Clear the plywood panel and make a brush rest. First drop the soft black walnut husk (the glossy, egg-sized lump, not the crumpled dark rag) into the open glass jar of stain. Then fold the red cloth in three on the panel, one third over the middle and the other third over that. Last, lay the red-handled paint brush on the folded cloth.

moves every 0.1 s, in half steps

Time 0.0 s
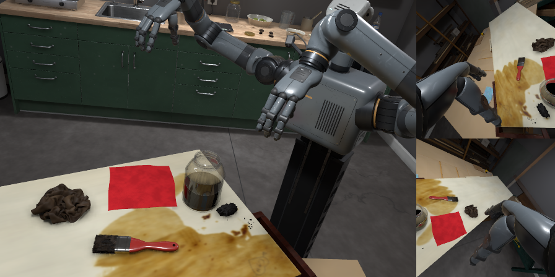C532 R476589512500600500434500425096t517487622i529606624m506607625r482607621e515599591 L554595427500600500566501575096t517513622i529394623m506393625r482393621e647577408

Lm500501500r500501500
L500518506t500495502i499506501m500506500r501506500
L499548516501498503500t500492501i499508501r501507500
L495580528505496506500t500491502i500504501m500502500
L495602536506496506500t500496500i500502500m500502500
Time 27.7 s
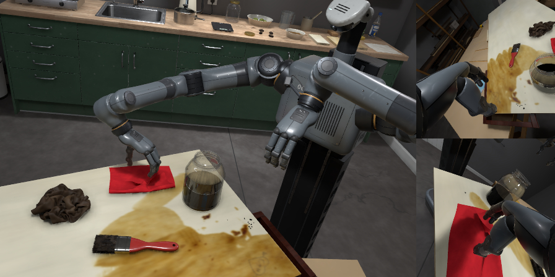C532 R471683483502600499597498476068t517504624i527588625m506589625r484589621e503634550 L564625437500600500562500578058t517490624i527416625m506416625r484416621e653587405

R503506499502490507500
hold
hold
hold
R501500498500512500500
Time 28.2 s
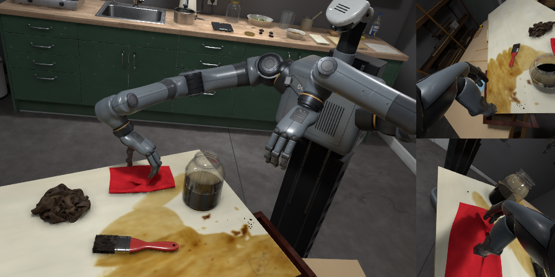C532 R471684482500600500597500477068t517504624i527588625m506589625r484589621e503634549 L564625437500600500562500578058t517490624i527416625m506416625r484416621e653587405

R504502495500524500500
R504504493500536500500
R505506491500546500500
R506506489498556499500e508504549
R508508488499560497500e512502556
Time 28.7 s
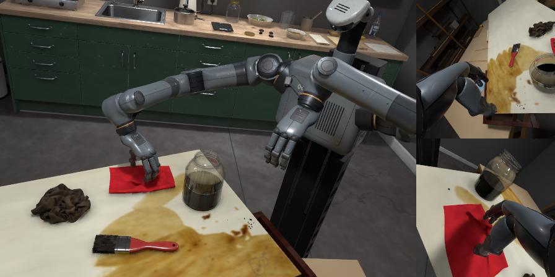C532 R472685480500600500580500440068t517504624i527588625m506589625r484589621e505635558 L564625437500600500562500578058t517490624i527416625m506416625r484416621e653587405

R507508490499556497500
R505506491498546499500
R504506493498532499500
R504512495500520500500
R501520496
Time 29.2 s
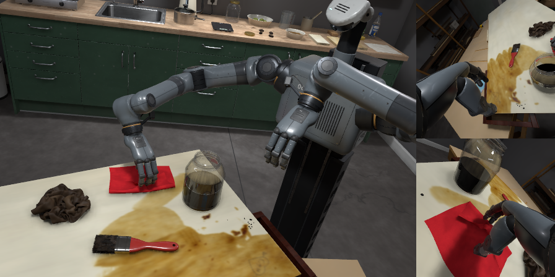C532 R474688478500600500557500418068t517504624i527588625m506589625r484589621e507636567 L564625437500600500562500578058t517490624i527416625m506416625r484416621e653587405

R499526502
R500518515
R502506528
R502500534
R502500534
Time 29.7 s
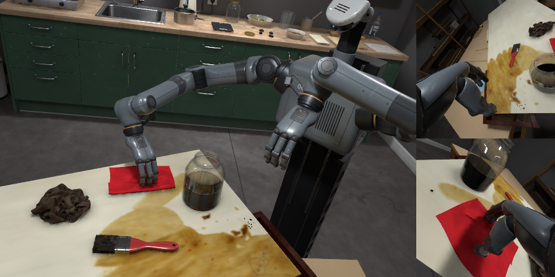C532 R474691484500600500557500418068t517504624i527588625m506589625r484589621e509637571 L564625437499600500562500578058t517490624i527416625m506416625r484416621e653587405

R502500534
R500500534
R500500534
R501496532
R500484525500490500500
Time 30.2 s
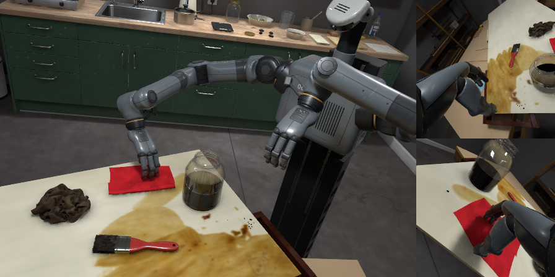C532 R474690492500600500557500418068t517504624i527588625m506589625r484589621e511634578 L564625437500600500562500578058t517490624i527416625m506416625r484416621e653587405

R500470515500478500500
R497468497500468500500
R495474484502458501500
R494484471502448501500
R493492462502444501500
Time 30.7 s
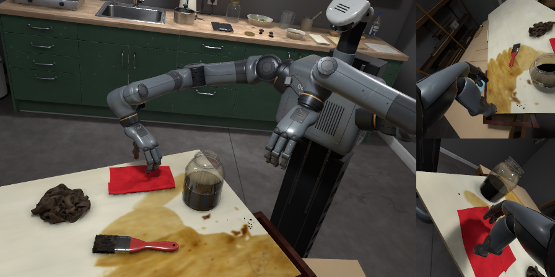C532 R472684489500600500584500445068t517504624i527588625m506589625r484589621e507634569 L564625437500600500562500578058t517490624i527416625m506416625r484416621e653587405

R494494460502446501500
R494494465500452500500
R496496474500464500500
R497498482501476503500
R498498493501488503500
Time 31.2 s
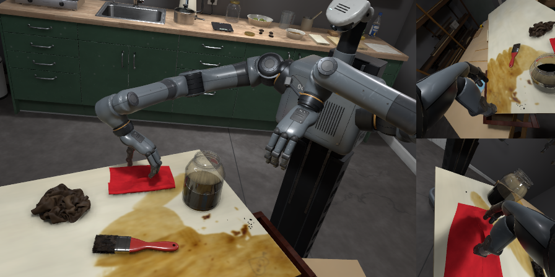C532 R471683482500600500597500478068t517504624i527588625m506589625r484589621e504634550 L564625437499600500562500578058t517490624i527416625m506416625r484416621e653587405

R501498498500496500500
R500500500
hold
R500504500
R500524500
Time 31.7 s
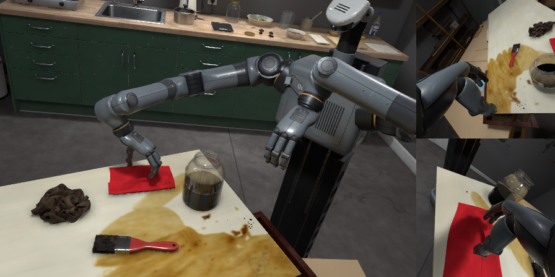C532 R471684482500600500598500478068t517504624i527588625m506589625r484589621e504634549 L564625437499600500562500578058t517490624i527416625m506416625r484416621e653587405

R500544500
R500542500
R500528500
R500522500
R502520501500502500500
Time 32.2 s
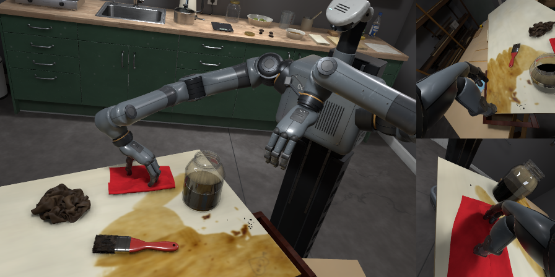C532 R471692482500600500598500478067t517504624i527588625m506589624r484589621e505637547 L564625437499600500562500578058t517490624i527416625m506416625r484416621e653587405

R501512498500512500500
R499512496502526501500i500501500e502502521
R499512491502540501500
R499512489500552500500
R499512489499562502500m500501501
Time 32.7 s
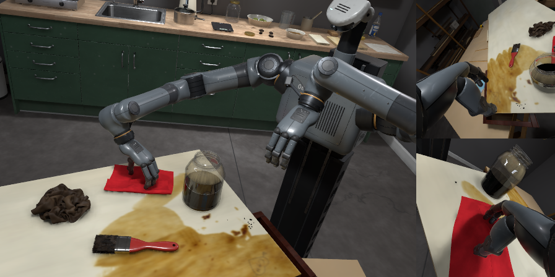C532 R471692480501600499585499447068t516504624i527589625m506589624r484589621e505638553 L564625437499600500562500578058t517490624i527416625m506416625r484416621e653587405

R499510489502568501500
R497512489500570500500t501501500
R497512489500570500500
R499510489502570501500t501501500
R499510489501570498500e515496553
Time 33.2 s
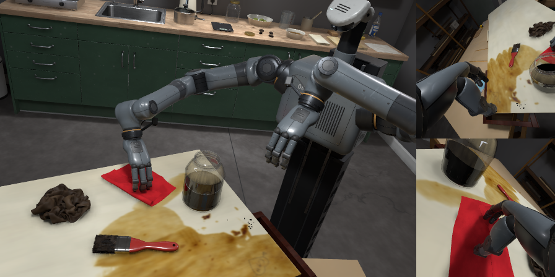C532 R471692477500600500537500407068t516504624i527589625m506589624r484589621e509640568 L565625437499600500562500578058t517490624i527416625m506416625r484416621e653587405

R499512489501570498500t501501500
R499512489502570501500
R499512489500570500500i500500501
R499510489501568498500t501501500
R501510490501568498500
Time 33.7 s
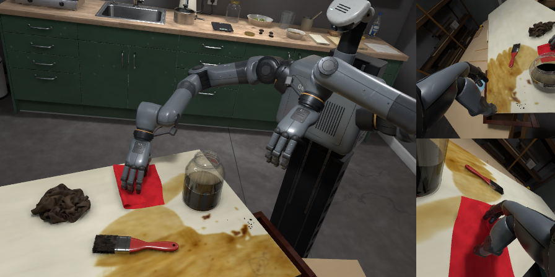C532 R471692474500600500475500403068t517505623i527589625m506589624r484589621e512639578 L565625437499600500562500578058t517490624i527416625m506416625r484416621e653587405

R501512492501570498500
R502512494501570498500t501500500
R502512494501570498500i500500499
R500512494501570498500m500500501
R499512496503570499500
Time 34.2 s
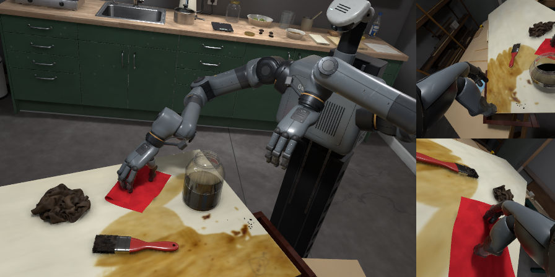C532 R471692472500600499422499437068t517504623i527589625m506590625r484589621e517650574 L565624437499600500562500578058t517490624i527416625m506416625r484416621e653587405

R499512496503570499500
R499512496501570498500t501501501
R499512496501570498500
R499512496501568496500
R500512494503562497500
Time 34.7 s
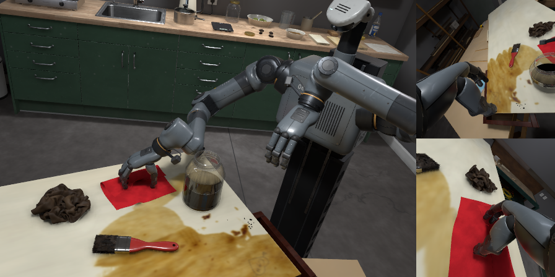C532 R471692470499600499400499495068t517505624i527589625m506590625r484589621e520660559 L565624437499600500562500578058t517490624i527416625m506416625r484416621e653587405

R501512496503556499500
R503512497501542498500t500501500i500497500m500499500r500496500
R504508495501528498500t500505500i500495501m500498500r500495500
R503492497501516496500t500506500
R503474499t500508500i500495500m500496500r500497500
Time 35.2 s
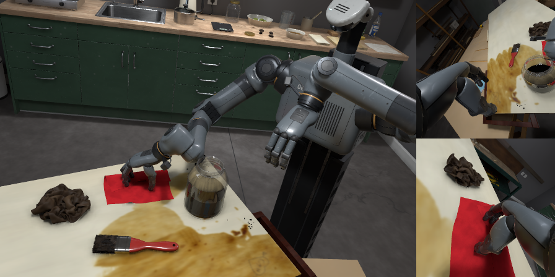C532 R471691470500600500403500523060t517509624i527584625m506588625r484584621e522662549 L564625437500600500562500578058t517490624i527416625m506416625r484416621e653587405

R501462498500496500500t501516498i499490499m500493499r500497500 L500500500
R504462495500486500500t502526496i499484498m500489499r500496500
R505468491500470500500t500498500i500499500m500499500r500498500
R504474489502458501500t499495501i500499501m500496501r501494500e485480529
R504482489502452501500t499496502i500497501m500493501r501489500
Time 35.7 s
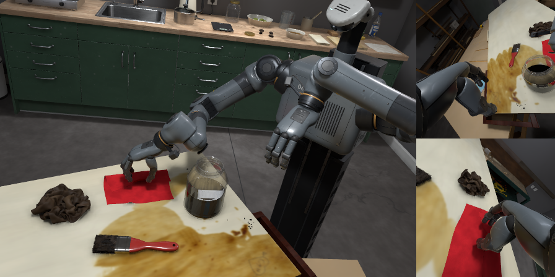C532 R472682467500600501400500498043t517519624i526576625m506580625r485578621e519659551 L564625437499600500562500578058t517490624i527416625m506416625r484416621e653587405

R504490489500448500500t499503500i500495500m500488500r501488500
R506496489498448499500t500504500i499493500m500488500r501494499
R505498491498450499500t500505500i499495500m500494500r500495499
R505500491500450500500m500496500r500497500
R505502491499450502500t500504500
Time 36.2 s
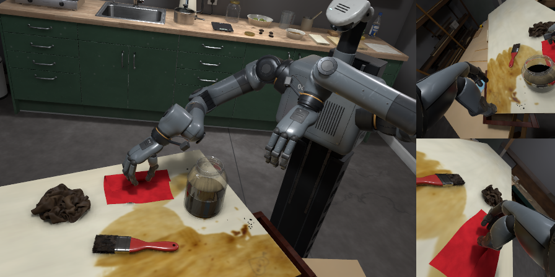C532 R473682464500600501412500452025t517526624i525567625m506567625r486567621e517656560 L564625437499600500562500578058t517490624i527416625m506416625r484416621e653587405

R505502491497450501500t501509498i499494499m500496499
R506504489500450500500t500501500i500499500m500499500
R506502489500450500500e488476519
R506502489500450500500
R505502491500450500500
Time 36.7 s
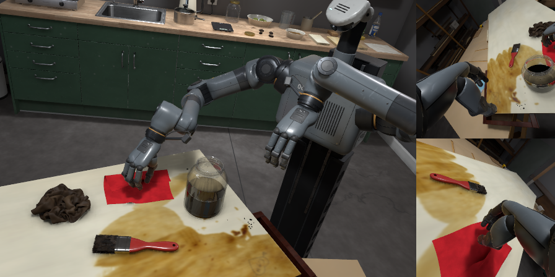C532 R475683461500600500444500417021t517527624i525565625m506566625r486566621e514650566 L564625437499600500562500578058t517490624i527416625m506416625r484416621e653587405

R505502491498452499500
R506502489498452499500
R506504489500450500500
R506502489500450500500
R506502489500450500500
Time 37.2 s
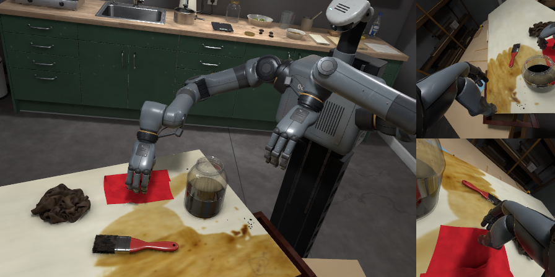C532 R476683458500600500487500401022t517527624i525565625m506566625r486566621e511645565 L564625437499600500562500578058t517490624i527416625m506416625r484416621e653587405

R506502489500450500500
R505502491500454500500
R504502493500464500500
R502502494502474501500
R501500498500486500500
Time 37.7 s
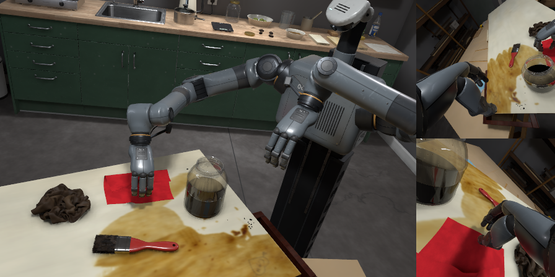C532 R477684456500600500521500402022t517527624i525565625m506566625r486566621e508643559 L564625437499600500562500578058t517490624i527416625m506416625r484416621e653587405

R502500501500496500500
hold
R500500500
R500502500500498500500
R503518499500494500500
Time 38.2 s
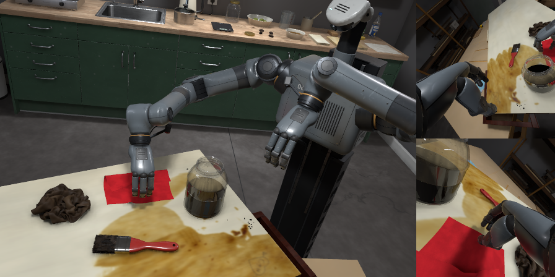C532 R477685456500600500523500403022t517527624i525565625m506566625r486566621e508643558 L564625437499600500562500578058t517490624i527416625m506416625r484416621e653587405

R506532500500488500500
R506532502500490500500
R502524501500494500500
R500520500
R500520500
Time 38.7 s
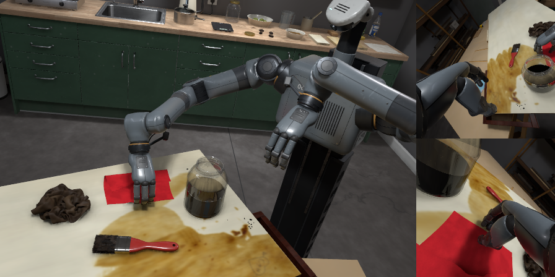C532 R478692456500600500529500404022t517527624i525565625m506566625r486566621e509645557 L564625437499600500562500578058t517490624i527416625m506416625r484416621e653587405

hold
R502508501
hold
hold
R499508502t500506500i499494500m500495500r501494500
R498506506
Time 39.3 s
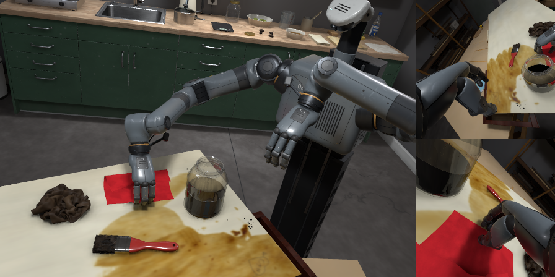C532 R478692457500600500529500404018t517529624i525563625m506564625r486564621e509645557 L564625437499600500562500578058t517490624i527416625m506416625r484416621e653587405

Rt500506500i499493500m500494500r501494500
R499508504t500506500i499493500m500494500r501494500
R500508506t500506500i499493500m500494500r501494500
R500508506t500506499i499492499m500494499r501494500
R498508506t500507499i499492498m500494499r501494499
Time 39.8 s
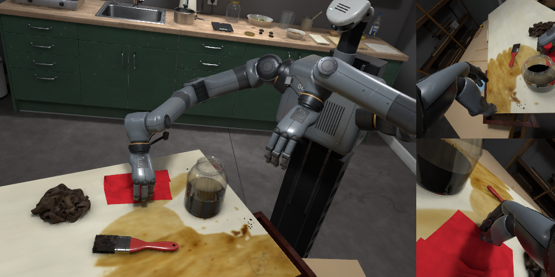C532 R478692458500600500529500404001t516536624i524552625m506555625r487554621e509645558 L564625437499600500562500578058t517490624i527416625m506416625r484416621e653587405

R498508506t501507500m500495500r501494499
R498506506t501505500m500496500r501494500
Rt501506500m500495500
R499508504t501506499i500499500m500499500
Rt502514495i500494498m500497498
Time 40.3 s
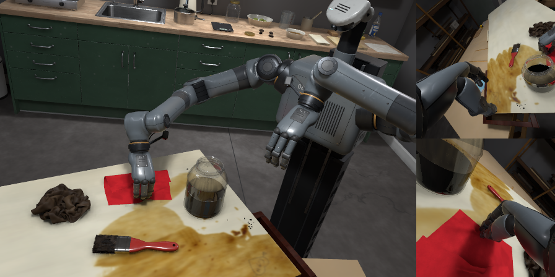C532 R477692459500600500529500404000t516541625i524551625m506550625r487548621e509645559 L564625437499600500562500578058t517490624i527416625m506416625r484416621e653587405

Rt503524490i499486495m500493496
Rt505531485i499482492m500491495
Rt505529486
hold
hold
R498500506489500496500
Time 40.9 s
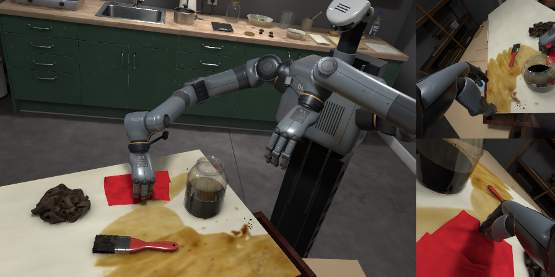C532 R477692459500600499529499404000t515544623i524550625m506550625r487547621e510645559 L564625437499600500562500578058t517490624i527416625m506416625r484416621e653587405

R496492511473500492500
R494482519458500487500
R492474525449500484500
R493474529443500482500
R490478531438500483500
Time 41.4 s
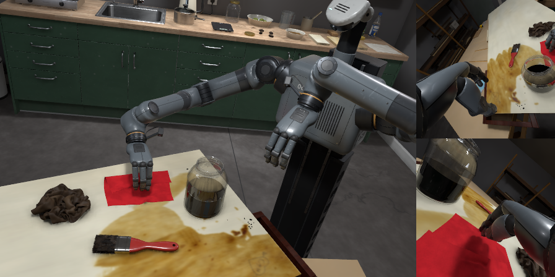C532 R476687463513589457526455415000t515545623i524550625m506550625r487547621e517652569 L564625437499600500562500578058t517490624i527416625m506416625r484416621e653587405

R490484532438500483500
R489490534441500481500t502498501i500501500m500501500r500504500
R491496529449500484500
R492500527460498487500
R492500533477498493500t501501499
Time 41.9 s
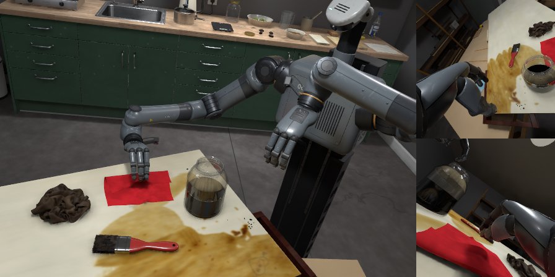C532 R474684471523559422517419444000t516542624i524552625m506551625r487551621e528664568 L564625437500600500562500578058t517490624i527416625m506416625r484416621e653587405

R488502544492498498500
R483506547498490499500
R480506542500478500500t501502499i500498499m500499499
R482504524503466499500t501503499
R484504505502458501500i500498499
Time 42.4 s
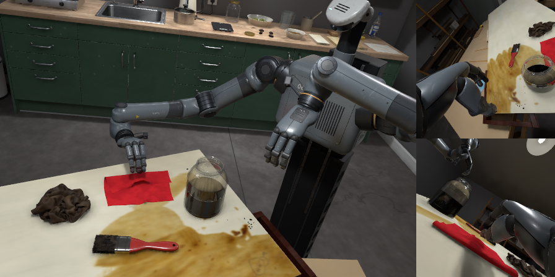C532 R470685481537557427526418449000t516542623i524552625m506551624r487551621e522660563 L564625437499600500562500578058t517490624i527416625m506416625r484416621e653587405

R489502496502460501500t501504499m500499500
R495498496502470501500
R498496499502484501500
Rt501503499
Rt501502499
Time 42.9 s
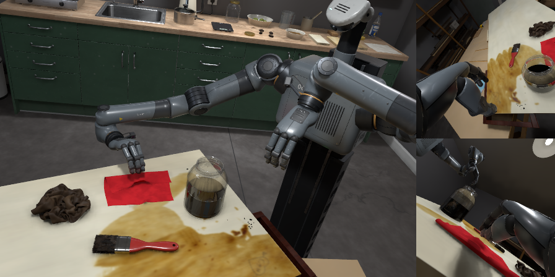C532 R469684480550557435535418455000t516542623i524552625m506551625r487551621e511650547 L564625437499600500562500578058t517490624i527416625m506416625r484416621e653587405

R500500500
hold
Rt501503499
R503500499502500501500
R504496493509504505500t500499500i500502500m500503500r500504500
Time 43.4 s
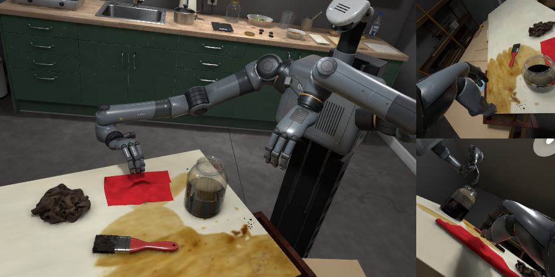C532 R469685480549558436535419453000t516542623i524552625m506551625r487551621e512650548 L564625437500600500562500578058t517490624i527416625m506416625r484416621e653587405

R509492484518510510500t500490500i501510501m500506499r499507500
R515488473529514515500t500485500i501515501m500512501r499511500e523520568
R522486463537518522500t500486500i501513500m500511500r499507499
R527486454546524527500i501507499m500509500r499508500
R530488446550528528500t501497500i500502499
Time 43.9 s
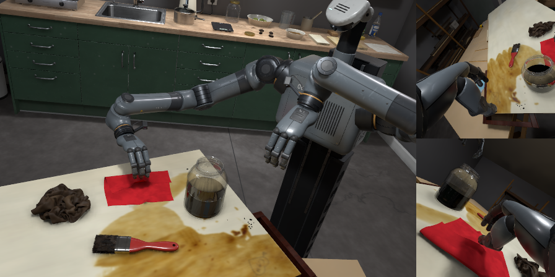C532 R473683471526585454538447424022t516527623i525567625m506564624r486564621e516653564 L564625437500600500562500578058t517490624i527416625m506416625r484416621e653587405

R529492440552526529500
R526500437552522527500r500502500
R521506441548516521500t500501500i500499500
R514512448541514517500
R510510461532510512500
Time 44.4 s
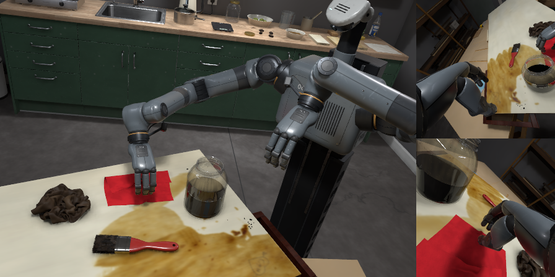C532 R478685458503600493531493405022t517527623i525566625m506566624r486566621e510645561 L564625437500600500562500578058t517490624i527416625m506416625r484416621e653587405

R508506475520508509500
R504502489509504505500
hold
hold
R500500500500500500500
R500502500
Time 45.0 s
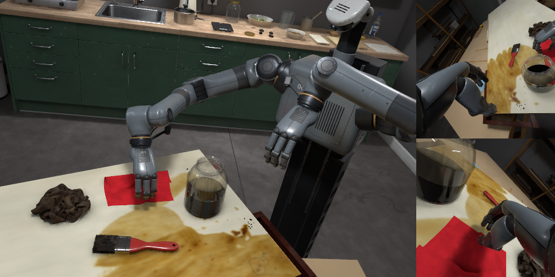C532 R479685456500600500528500404022t517527623i525566625m506566624r486567621e509644557 L564625437500600500562500578058t517490624i527416625m506416625r484416621e653587405

R499514504
R498526508
R498526506
R497522501
R500520500
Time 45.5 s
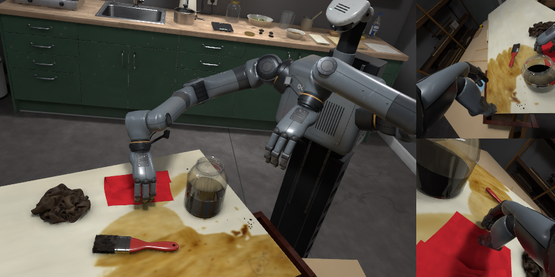C532 R478691457500600500528500404022t517527623i525566625m506566624r486566621e509645557 L564625437500600500562500578058t517490624i527416625m506416625r484416621e653587405

R500516500
R500510500
hold
hold
Rt500500501
Rt500501501i500498500m500498500r500497500
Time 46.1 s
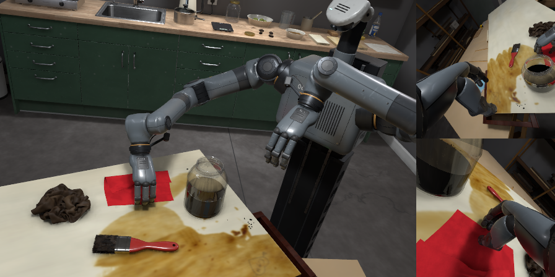C532 R479692457500600500529500404022t517527623i525566625m506566624r486566621e510646557 L564625437499600500562500578058t517490624i527416625m506416625r484416621e653587405

R499506504t500504500i500496500m500496500r500495500
R498508506t500505500i500495500m500496500
R498508506t500505500i500495500m500496500r500495500
R498508506t500505500i500495500m500495500r500495500
R498508506t500505500i500495500r500495500
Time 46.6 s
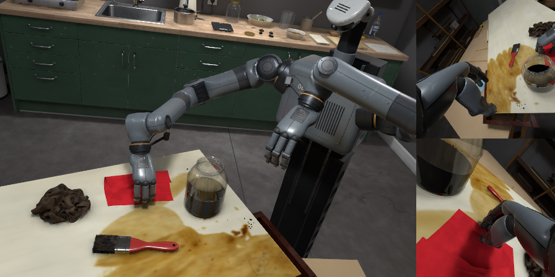C532 R478692458500600500528500404011t516532624i525560625m506560624r486560621e510646558 L564625437499600500562500578058t517490624i527416625m506416625r484416621e653587405

R498508506t500505500i500495500m500495500r500495500
R499508504t500505500i500495500m500495500r500495500
R499508504t500505500i499495500m500495500r500495500
R499508504t500505500i499494500m500495500r500495500
R499508504t500506500i499494499m500495500r500494500
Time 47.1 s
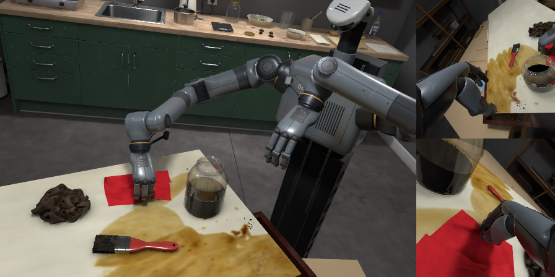C532 R478692459500600500528500404000t517538624i524553625m506553625r487552621e510646559 L564625437499600500562500578058t517490624i527416625m506416625r484416621e653587405

Rt500506500i500494499m500495500
R499508502t500507500m500496500
Rt501513495i499491497m500496498
Rt503525490i499485494m500492496
Rt505534484i499483492m500489494
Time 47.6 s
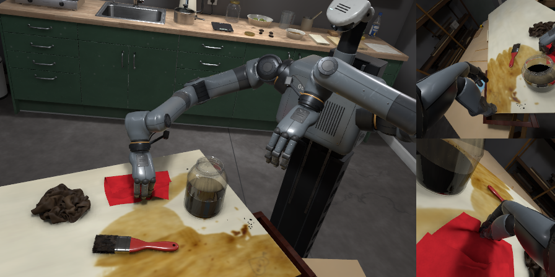C532 R478692459500600500528500404000t516542624i524548624m506549625r487548621e510646559 L564625437499600500562500578058t517490624i527416625m506416625r484416621e653587405

Rt505532485
hold
hold
hold
hold
